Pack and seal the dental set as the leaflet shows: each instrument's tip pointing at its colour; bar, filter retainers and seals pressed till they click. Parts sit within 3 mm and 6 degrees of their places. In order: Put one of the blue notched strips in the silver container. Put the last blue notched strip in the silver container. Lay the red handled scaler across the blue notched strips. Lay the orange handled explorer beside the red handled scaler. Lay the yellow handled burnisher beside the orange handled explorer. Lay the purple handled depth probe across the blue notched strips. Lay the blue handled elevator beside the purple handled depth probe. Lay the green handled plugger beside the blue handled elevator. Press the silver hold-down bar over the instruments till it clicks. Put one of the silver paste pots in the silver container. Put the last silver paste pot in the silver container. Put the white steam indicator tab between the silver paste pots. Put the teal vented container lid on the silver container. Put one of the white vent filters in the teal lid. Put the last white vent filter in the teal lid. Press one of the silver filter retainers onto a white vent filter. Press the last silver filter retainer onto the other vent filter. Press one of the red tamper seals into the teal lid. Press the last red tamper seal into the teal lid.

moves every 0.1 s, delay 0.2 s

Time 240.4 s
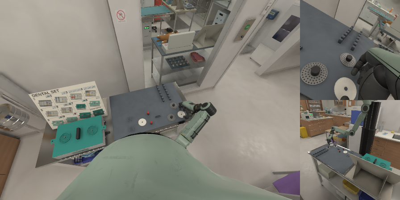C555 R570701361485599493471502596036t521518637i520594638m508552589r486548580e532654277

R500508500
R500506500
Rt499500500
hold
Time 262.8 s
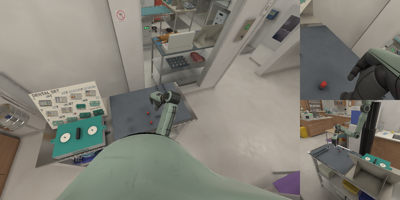C555 R515678367495600500447497585019t519530649i520582650m508552590r487548580e512660272

R549500518501500498500
R548504518502500498500
R546509518
R539519515
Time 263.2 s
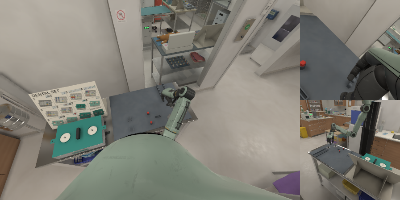C555 R537678375496600501447497585019t519530649i520582650m508552590r487548580e522655282

R530529511501501498500
R516531506
R505526502
R500515500
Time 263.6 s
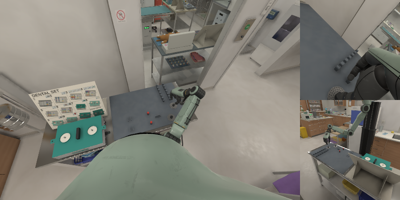C555 R554687382497600502447497585019t519530649i520582650m508552590r487548580e530650288

R499505499
hold
hold
R500509499
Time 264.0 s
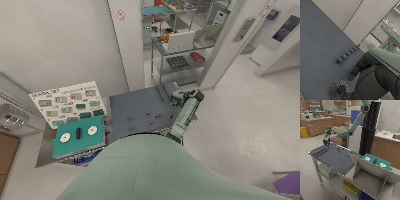C555 R556694383498600503447497585019t519530649i520582650m508552590r487548580e530651288

R500516498
R499516498
R500512500
R500506500
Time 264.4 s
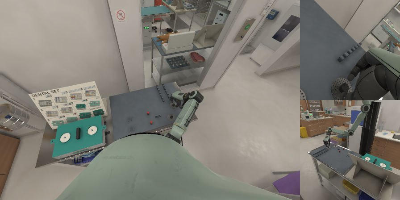C555 R556698382498600503447497585019t519530649i520582650m508552590r487548580e530651287

hold
hold
Rt500504500i500497500
Rt500507500i500493500
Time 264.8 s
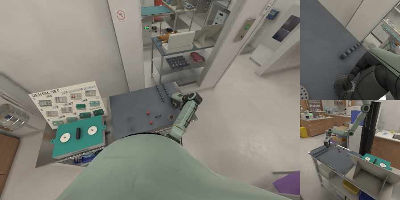C555 R556701382498600503447497585019t519529649i520582650m508552590r487548580e530652286

Rt500503500i501490500
Rt500502499i500498499m500500499
Rt501507498i501495498m500500497r500500498
Rt501509498i501496498m500500496r500500496
R500495500t501509499i501493499m500500496
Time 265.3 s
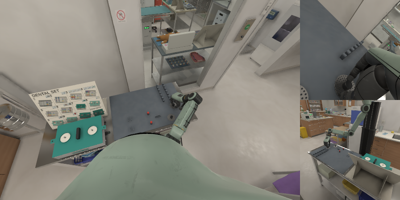C555 R556701382498600503447497585014t519531649i521577651m508552590r487548580e529652286

R500485500t500506499m500500497r500500497
R498471500t500505499i500494499m500500497r500501498
R494460498t500507498i500493498r500501498
R484459494t501508498i501492498m500500498r500501498
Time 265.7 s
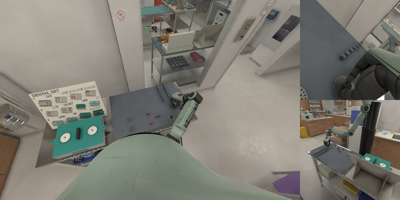C555 R556698382498600503447497585007t520537648i521575650m508553585r487548576e530651286

R471465489t501509498i501491498m500500498r500500498
R460475486t501510498i501490497m500500498r500500498
R453487483t502511498i502489497m500500498r500501498
R450496482t502513497i502488496m500500498r500501498
